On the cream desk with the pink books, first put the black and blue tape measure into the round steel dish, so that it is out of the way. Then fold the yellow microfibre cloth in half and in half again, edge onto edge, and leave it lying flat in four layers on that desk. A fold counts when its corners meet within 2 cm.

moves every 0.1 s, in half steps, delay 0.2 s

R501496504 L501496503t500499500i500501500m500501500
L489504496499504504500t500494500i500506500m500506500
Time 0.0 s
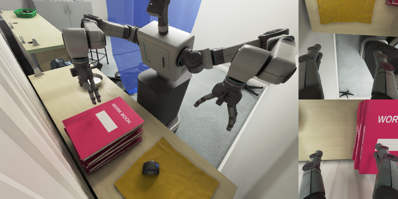C542 R439607370500600500570500428126t500425646i512574647m488574647e424560465 L574595338500600500430500572126t500575645i512426647m488426647e644538403

L473514487499510508500t500488500i500512500m500512500
R499498502 L454526475498518512500t500489500i500512500m500512500
L436536463497526516500t500490500i500511500m500511500
L427540458496528520500t500493500i500511500m500511500
L426542457495530522500t500495500i500511500m500511500
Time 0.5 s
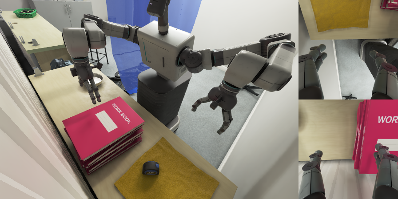C542 R439607370500600500570500428126t500425646i512574647m488574647e424560465 L566600333492600499439496579105t500562646i512440647m488440647e643543394

L427540458493528521500t500495500i500511500m500511500
L426542457493528523500t500494500i500511500m500511500
L427542458491528522500t500492500i500509500m500509500
L426544455489528522500t500491500i500505500m500505500
L427542458489528520500t500491500i500503500m500503500
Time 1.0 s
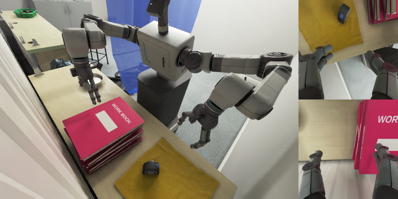C542 R439607370500600500570500428126t500425646i512574647m488574647e424560465 L546612320473596499463490592079t500553646i512456647m488456647e638558376

L426542457489528522500t500499500i500501500m500501500
L427540458487526521500t500496499i500508499m500508499
L427540458485524520500t500501500i500501500m500501500
L438536465486522517500t500496500
L450528471489516515500t500497500
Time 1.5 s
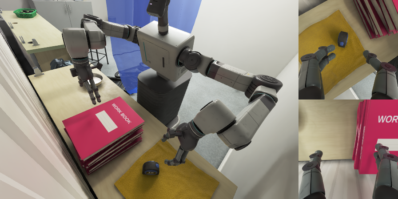C542 R439607370500600500570500428126t500425646i512574647m488574647e424560465 L527624308457590499488495599066t500545646i512462646m488462646e630580362

L471514484493510510500
L489504496
Lt500499500
hold
hold
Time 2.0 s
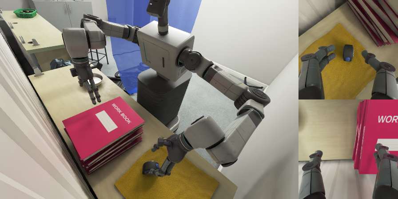C542 R439607370500600500570500428126t500425646i512574647m488574647e424560466 L519628304450587498497500600065t500542646i512460647m488460647e625589359

hold
hold
L503494505
hold
L503494505
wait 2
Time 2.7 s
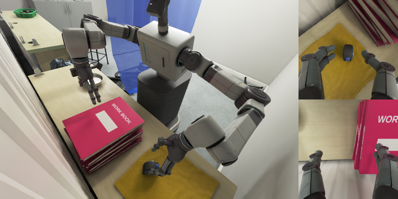C542 R439607370500600500570500428126t500425646i512574647m488574647e424560465 L519628304450587498496500600065t500542646i512460647m488460647e625589359

L499518504t500497500i500503500m500503500
L497542503500502500500t500495500i500505500m500505500
L497560503t500495500
L499562502500502500500t500495500i500505500m500505500
L501558504t500497499i500503499m500503499
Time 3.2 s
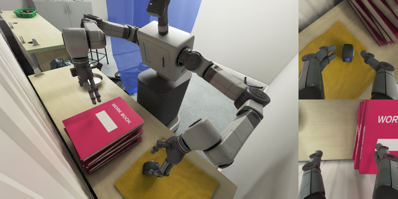C542 R439607370500600500570500428126t500425646i512574647m488574647e424560465 L519635304450587499497500600057t500538646i512463647m488463647e625590359

L501550504t500490498i500508499m500508499
L501536503t500497500i500502500m500502500
L501530503t500501500
L501518503t500504501i500498500m500498500
hold
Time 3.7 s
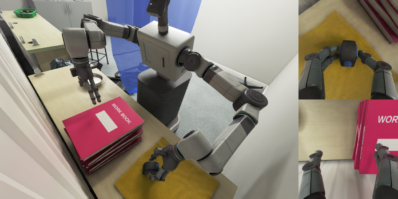C542 R439607370500600500570500428126t500425646i512574647m488574647e424560466 L519648304450587499498500600046t500532645i512469646m488469646e625593360

Li500499500m500499500
Lt500497500i500503500m500503500
Lt500495500i500505500m500505500
Lt500495500
Lt500495500i500505500m500505500
Lt500495500i500505500m500505500
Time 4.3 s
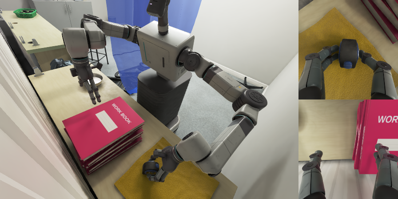C542 R439607370500600500570500428126t500425646i512574647m488574647e424560466 L519649304450587499498500600043t500531645i512471646m488471646e625593360

Lt500495500i500505500m500505500
Lt500495500i500504500m500504500
Lt500495500i500504500m500504500
Lt500499500i500504500m500504500
Lt500499500i500501500m500501500
Lt500488496i500508498m500508498
Lt500477491i500515495m500516495
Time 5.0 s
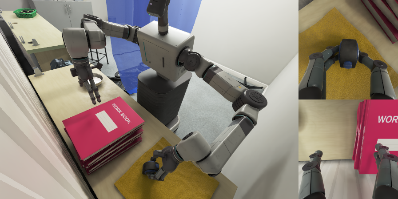C542 R439607370500600500570500428126t500425646i512574647m488574647e424560465 L519649304450587499498500600030t500524646i512478647m488478647e625593360

Lt500471486i500521491m500522491
Lt500473487
Lt500473487i500523491m500523491
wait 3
R489482513497506497500t500503500i500498500m500498500 L501474503
R479468525495512496500t500508500i500492500m500492500 L501452504
R467454536494516494500t500512500i500488500m500488500 L498424508
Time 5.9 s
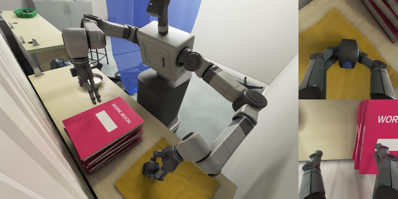C542 R439607370500600500570500428126t500425646i512574647m488574647e424560465 L519649304450587499498500600026t500521645i512479646m488478646e625593359

R464450539494518492500t500511500i500489500m500489500 L497410516500502500500
R458446539494520492500t500508499i500490499m500490499 L490398526
R456442540494522492500t500506500i500489500m500489500e481482540 L481396540502504501500
R455440542493524489500t500505500i500489500m500489500 L472398554
R453440542493524489500t500506500i500488500m500488500 L469404564501504503500
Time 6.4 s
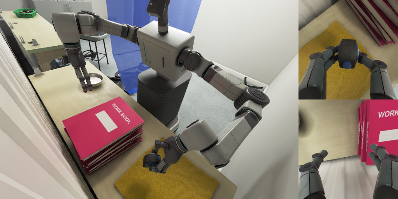C542 R430595378506600494557492418100t500440646i512557647m488557647e416556478 L517630308450587500499500600026t500521645i512479646m488478646e624590359

R454442540495524490500t500507500i500489500m500489500 L462416572501504503500
R455436536495524490500t500508500i500489500m500489500 L457424581502504501500
R460440533497524491500t500508500i500488500m500488500 L453436588
R463446530497522491500t500509500i500488500m500488500e499482516 L450444591500504500500
R469452524498518493500t500509500i500488500m500488500 L447454594
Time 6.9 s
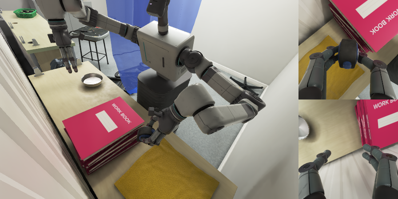C542 R419580387513598487537483409074t500450646i512541647m488541647e412553488 L507608325449586503502498600026t500521645i512479646m488478646e617595354

R477458518497514495500t500509500i500495500m500495500 L444462595502504501500
R490476511t500510500i500494500m500494500 L444470595
R496490507t500512500 L441476599500504500500
Rt500501500i500498500m500498500 L439482598
Rt500507498i500493498m500493498 L438486600
